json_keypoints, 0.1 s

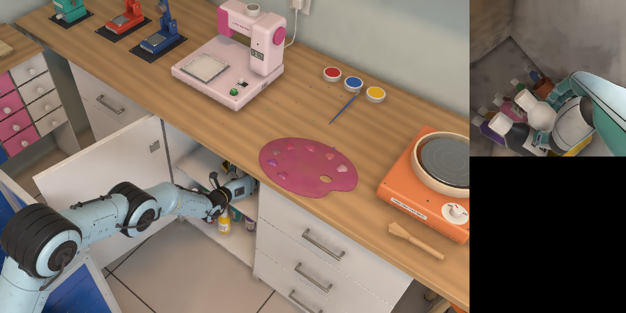R 160 903 86, -59 75 -29, 79 62 0, 44, tips 18 24 148, 25 86 149, 4 86 150, -15 83 145, -33 82 130. Camera 802 67 1365, -41 50 -76, 77 63 0
{"arm": {"points": [231.5, 812.8, 120.9, 135.2, 883.0, 85.8, 185.6, 922.7, 85.8], "thumb": [18.3, 23.9, 147.8], "index": [24.6, 85.6, 149.4], "middle": [4.4, 86.1, 149.6], "ring": [-14.6, 83.3, 144.8], "little": [-32.7, 82.4, 129.7]}}

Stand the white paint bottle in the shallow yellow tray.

{"arm": {"points": [231.7, 812.5, 117.8, 141.2, 887.3, 82.7, 180.2, 918.1, 82.7], "thumb": [19.5, 43.7, 143.8], "index": [24.3, 74.7, 147.3], "middle": [4.7, 79.5, 148.1], "ring": [-15.2, 81.2, 144.0], "little": [-32.6, 82.2, 129.7]}}
